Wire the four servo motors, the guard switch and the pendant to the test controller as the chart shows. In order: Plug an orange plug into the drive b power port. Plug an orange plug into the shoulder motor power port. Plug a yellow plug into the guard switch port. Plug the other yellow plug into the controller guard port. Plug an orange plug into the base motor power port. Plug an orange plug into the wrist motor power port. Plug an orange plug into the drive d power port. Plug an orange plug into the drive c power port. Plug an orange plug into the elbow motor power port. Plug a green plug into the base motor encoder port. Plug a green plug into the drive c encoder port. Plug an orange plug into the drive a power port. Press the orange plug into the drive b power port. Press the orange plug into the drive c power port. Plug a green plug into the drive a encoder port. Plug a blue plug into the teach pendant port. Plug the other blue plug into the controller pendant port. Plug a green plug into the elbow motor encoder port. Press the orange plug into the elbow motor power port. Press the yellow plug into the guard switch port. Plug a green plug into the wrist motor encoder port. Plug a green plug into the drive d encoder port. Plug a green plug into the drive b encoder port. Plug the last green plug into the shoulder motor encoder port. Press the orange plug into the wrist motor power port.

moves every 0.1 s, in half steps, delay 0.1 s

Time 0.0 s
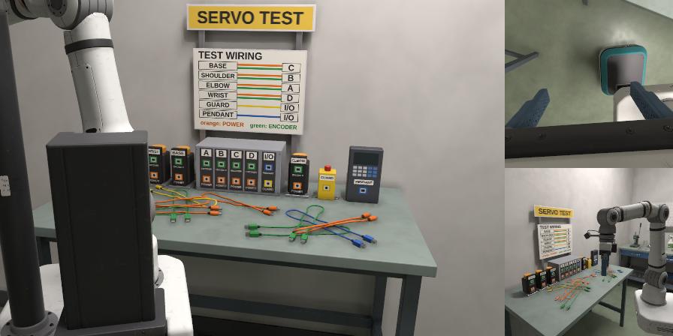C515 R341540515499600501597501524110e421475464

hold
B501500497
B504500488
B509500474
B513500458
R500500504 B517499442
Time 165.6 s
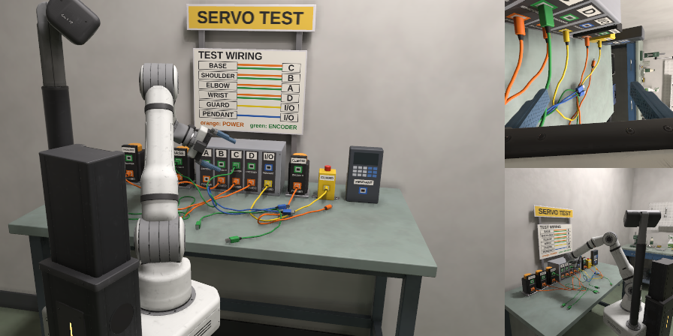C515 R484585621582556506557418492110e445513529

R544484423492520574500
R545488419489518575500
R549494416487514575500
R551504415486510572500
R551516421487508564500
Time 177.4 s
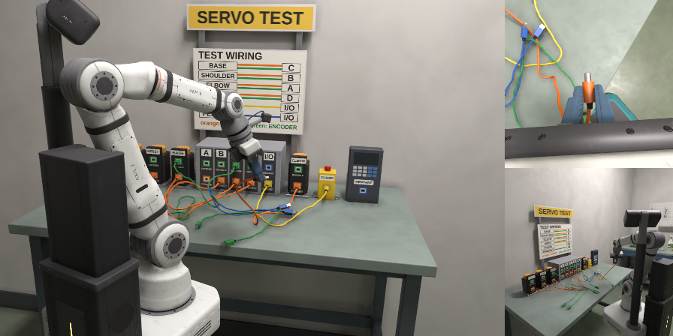C515 R509579547541589520546499411015e427512462

R435470564499492502500
R443476557501494503500
R455480547
R466484536502498501500
R481490520
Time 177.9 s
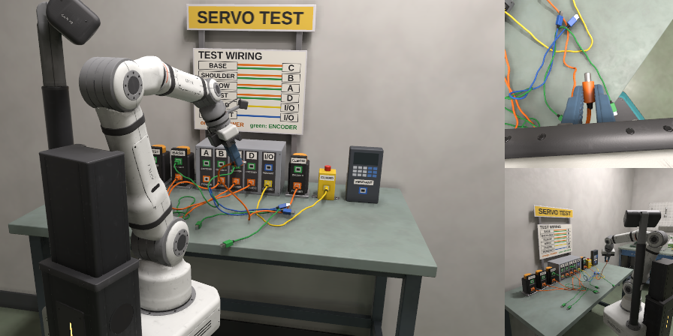C515 R495574560539589523551500414015e436511460

hold
R497498501
hold
hold
hold
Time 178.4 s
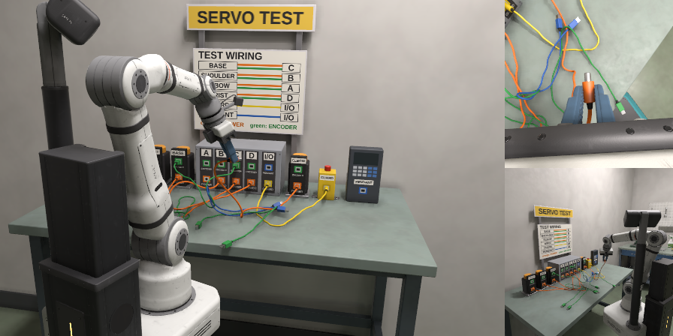C515 R492572562539589523551500414015e438511461

hold
hold
hold
hold
hold
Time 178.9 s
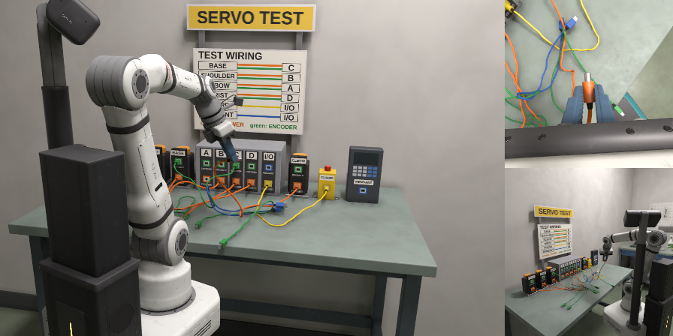C515 R492572562539589523551500414015e438511461

hold
hold
R486498514
R471496529500496500500
R456496549500492500500
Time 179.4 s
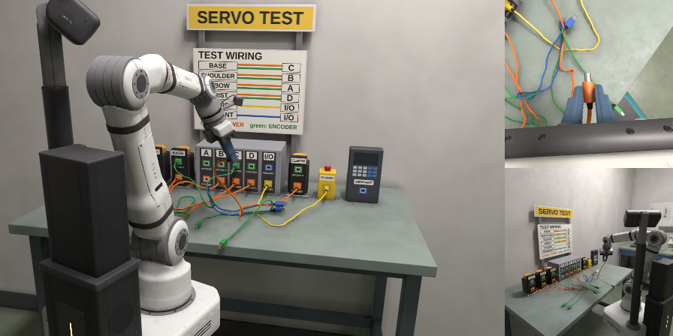C515 R491572563539589523551500414015e439511461

R449498562499486502500
R446506575499482502500
R447514582499478502500
R450522586499476502500
R455528585501474503500
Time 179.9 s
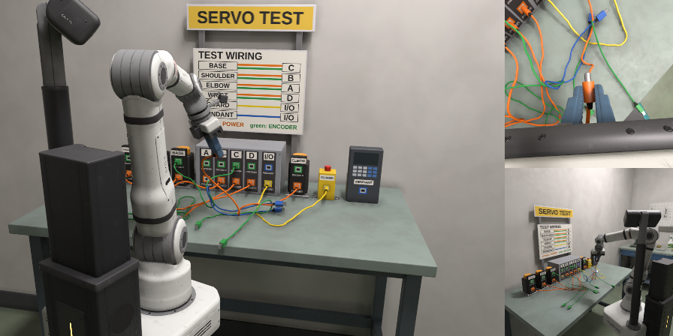C515 R479573580536590527561499421015e446507472

R460532588502472501500
R465534587502470501500
R468540586499468502500
R470544585499468502500
R473548584500468500500
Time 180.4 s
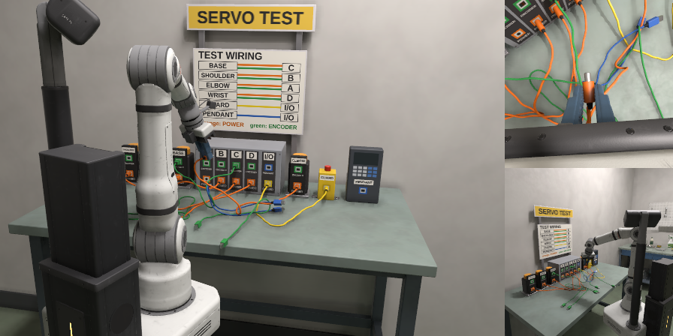C515 R467583604526590534580499440015e448506496

R473552582502468501500
R479556580501470503500
R481558579501470503500
R484560578500472500500
R485562576500474500500
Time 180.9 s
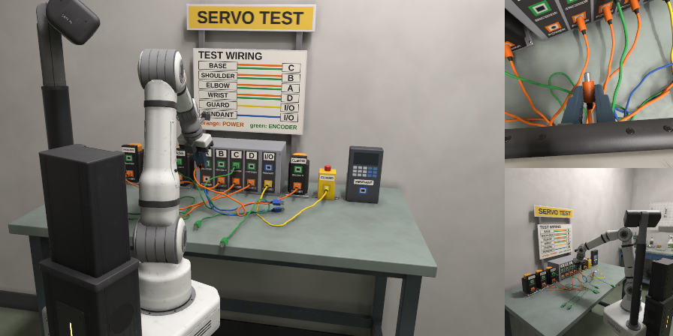C515 R461595624516590539592500462015e449508513

R489564575500476500500
R493564571502478501500
R498560564502482501500
R502552555502486501500
R504542545
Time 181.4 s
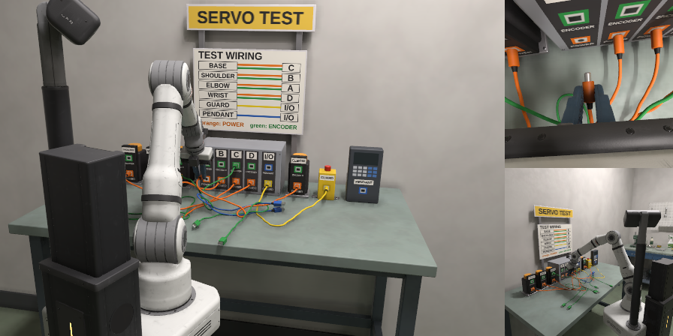C515 R457612642508591541598500481015e449515535

R504530532500496500500
R504514517
R502504505
hold
hold
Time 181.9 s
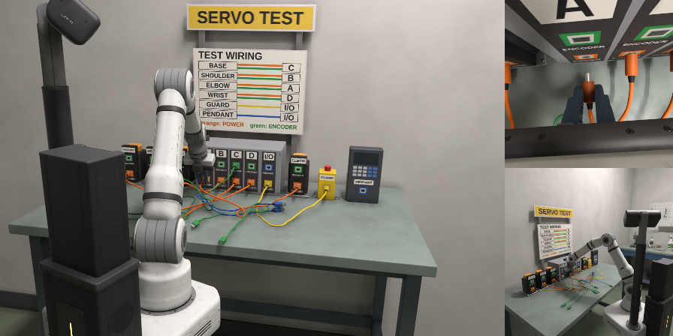C515 R458618650506591542599500485015e450520543

R503500510
R503498519
R504500521
R504500517
R503498514
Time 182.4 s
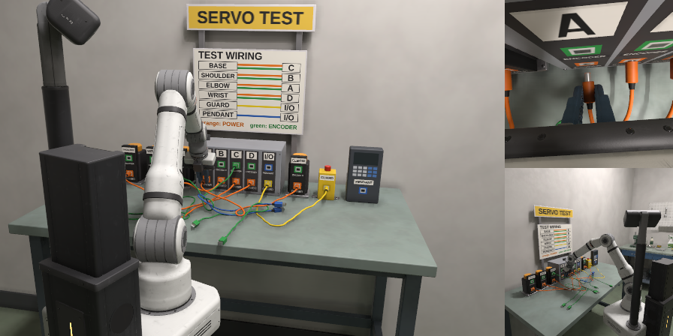C515 R459618653506591541599500485015e450522546

R501500513
R500500515
R501500518
R504500521
R504500523
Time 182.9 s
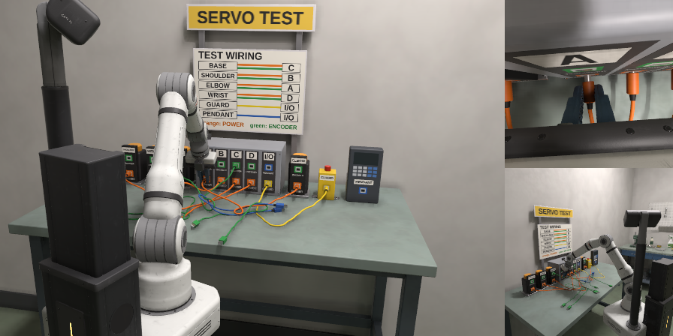C515 R459618656506591541599500485015e451524549

R503500520
hold
R500498504
R500498500
R501498498
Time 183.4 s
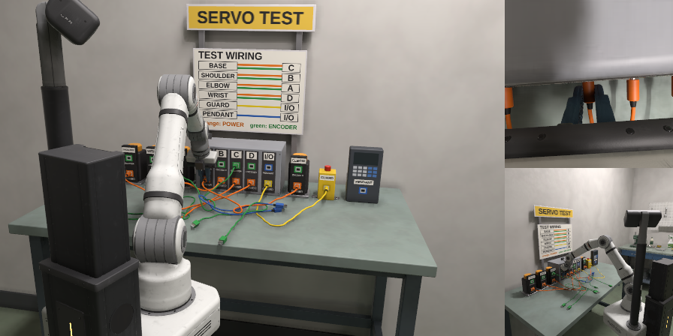C515 R459618658506591541599500485015e451524549

hold
hold
R501498498502502501521
hold
hold
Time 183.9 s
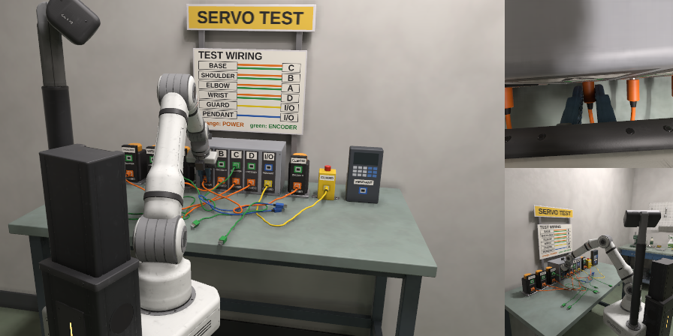C515 R459618658506591542599500485021e451524549

R498500499
hold
hold
R500488494
R499468487
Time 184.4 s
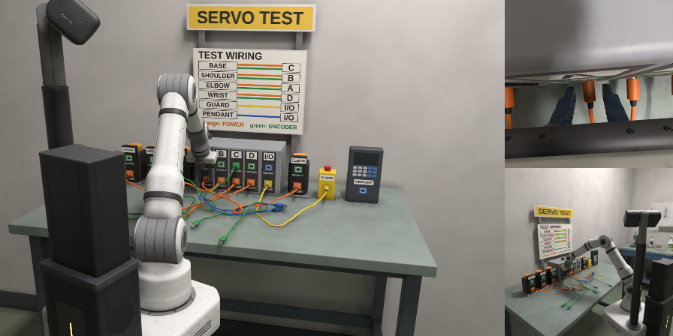C515 R459617657506591542599500484036e451523548

R510446474
R530430463503500499500
R552440461
R567470469503500499500
R559506487503500499500
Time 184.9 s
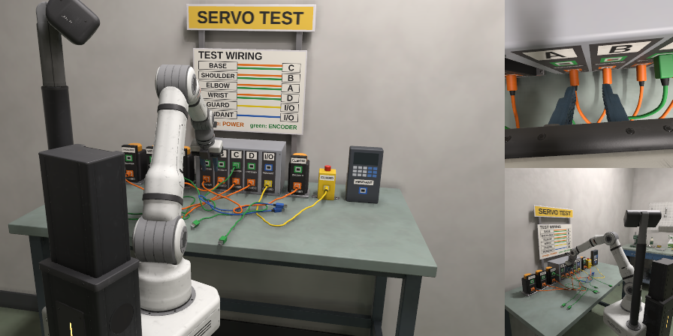C515 R467604650507590544599500485036e452517538

R535530503
R513530510
R503518508
hold
hold
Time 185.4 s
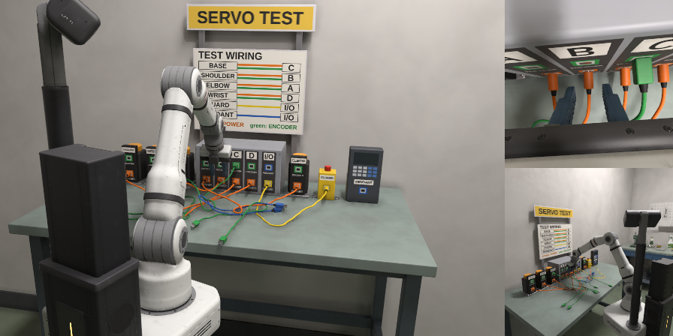C515 R473609650507589544599500485036e456518540

hold
R500510504500504500487
R501520507500508500500
R502530512
R503532514
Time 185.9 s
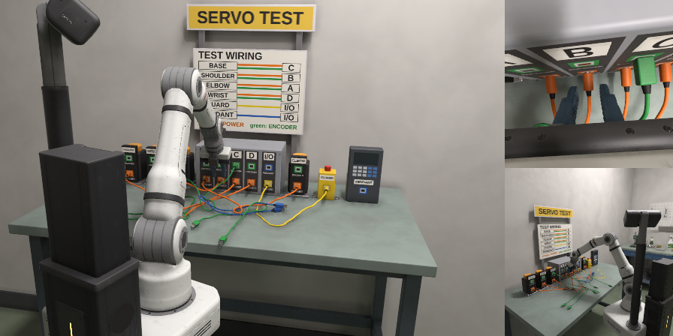C515 R474612651509589544598500481024e455519541

R503530514
R502526512
R501514507
hold
R500500500
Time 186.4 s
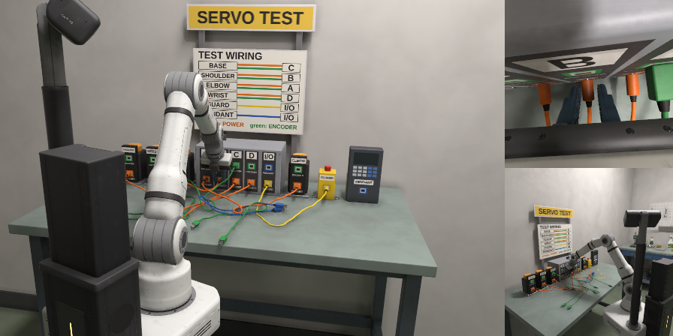C515 R474618654509589544598500481023e456522546

hold
R498500499500502500497
R498500499500502500496
R500500500500500500509
hold
R500500500500500500497
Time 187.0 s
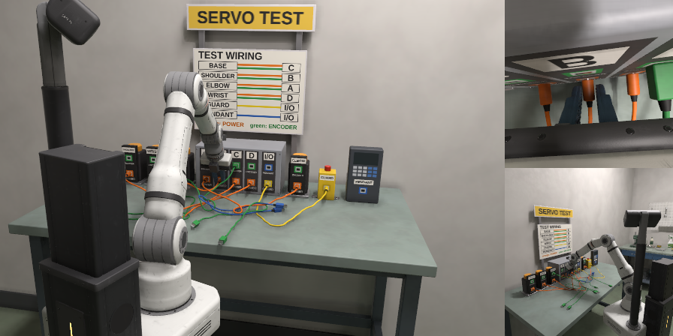C515 R474618654509589544598500480019e456522546

R500498500500500500497
hold
hold
R500500500500500500497
hold
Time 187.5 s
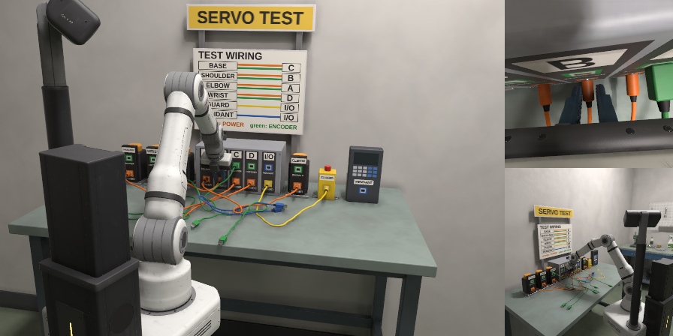C515 R474618654509589544598500481019e456522546

hold
R500500500500500500497
hold
R500500500500500500496
R500500500500500500509
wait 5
R501500498
R500500496
R500500494
R499500491
hold
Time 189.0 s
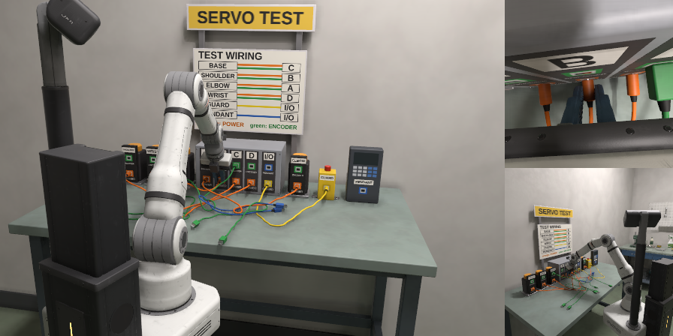C515 R474618654509589545598500481015e456522546

R501500492498500499509
R500500494
hold
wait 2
R500500496499502502490
hold
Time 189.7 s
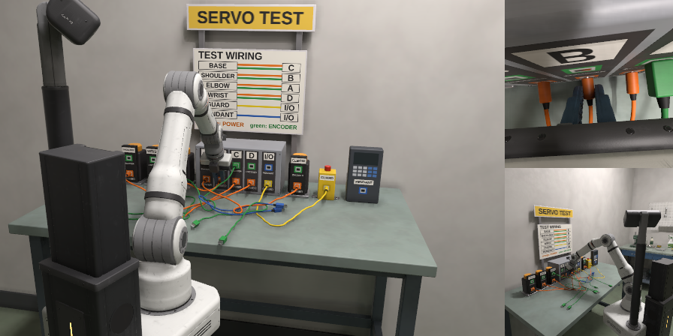C515 R474618653509589544598500481015e456522545

R501500498
R501498498498500499493
R503498503494496500493
R503498508491492501493
R504498510493494501500
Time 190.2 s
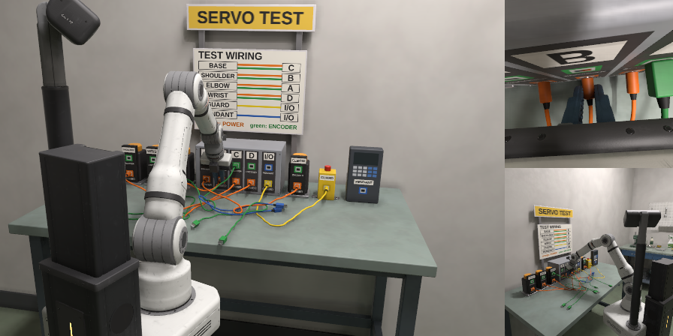C515 R474618653508590543598500481014e456522546

R503500514
hold
hold
R502500505
R500500500
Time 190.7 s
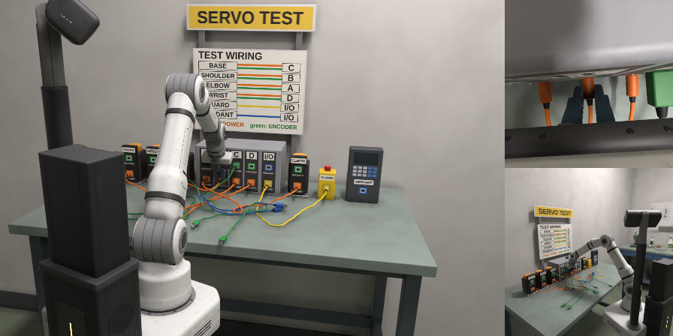C515 R474618654506592539599500484014e457523547

hold
hold
R500500500500500500522
hold
hold
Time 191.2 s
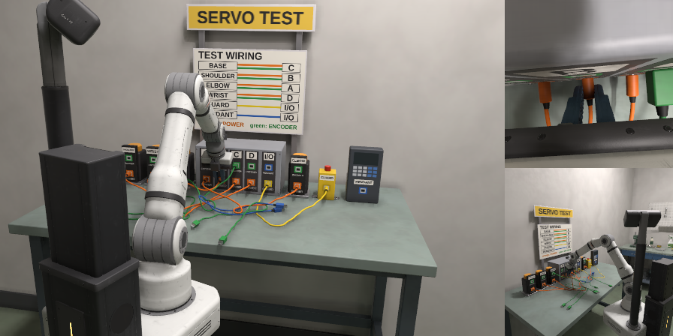C515 R474618654507591540599500484014e457523547

hold
hold
hold
R501498498
R499486493
R497472486
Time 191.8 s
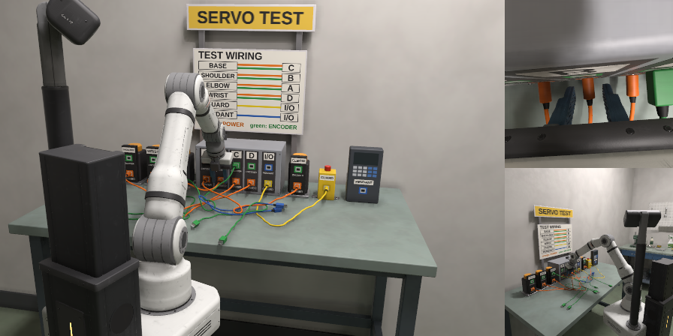C515 R474618654507591540599500484036e457523547

R496458479
R495448474
R496440473502500501500
R497438471
R504440469503500499500
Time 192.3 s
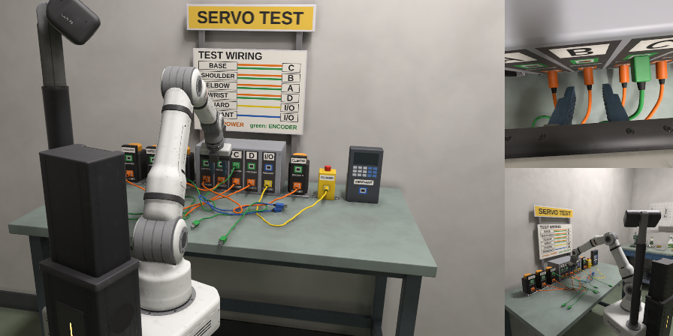C515 R473607649506591541599500484036e455518539

R513442468
R530450469
R543464474502500501500
R552496489503500499500
R552526504
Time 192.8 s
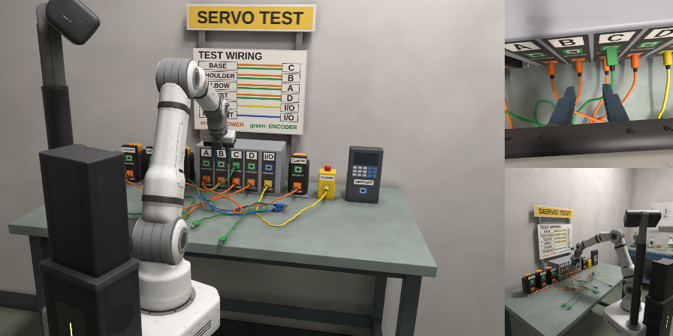C515 R478594641507590543599500484036e456513528

R543548517
R527556524502500501500
R514552523
R506548522
R503538519
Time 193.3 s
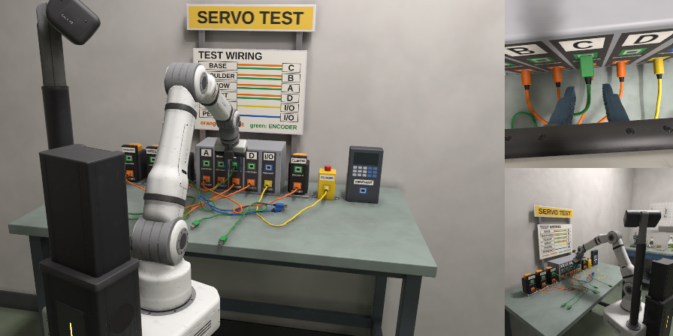C515 R488604645507590544599500484036e460516535

R501528513
R500514506
R499504502
hold
hold
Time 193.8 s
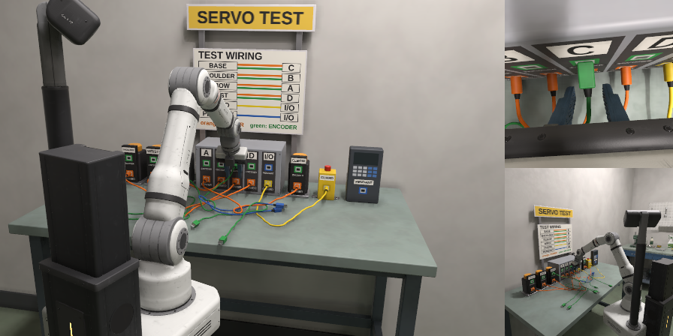C515 R488610648507589544599500484036e461519539

R500510504500502500490
R500520511500504500500
R501528513
R503526514
R504524510
R503522510
